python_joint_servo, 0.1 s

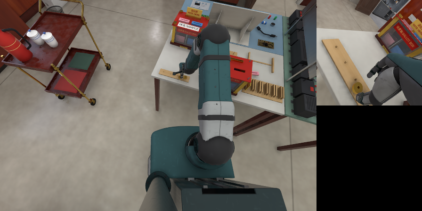R joints 1 63 98 -18 -2, 645 -1 860, 0 -2 -100, 100 1 0, 28, tips 15 17 125, 15 76 126, 6 44 74. Torso joints 788. Base. Head 0 66. Camera 0 173 1716, 41 0 -91, 0 -100 0
arm.servo_j([0.025, 1.101, 1.704, -0.307, -0.038])
arm.gripper.move(0.028)
arm.move_thumb(0.015, 0.017, 0.125)
arm.move_index(0.015, 0.076, 0.126)
arm.move_middle(0.006, 0.044, 0.074)
torso.move(0.788)
base.move(0.000, 0.000, 0.000)
head.move(-0.001, 1.151)

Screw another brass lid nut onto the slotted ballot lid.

arm.servo_j([0.025, 1.110, 1.698, -0.314, -0.037])
arm.move_thumb(0.015, 0.016, 0.125)
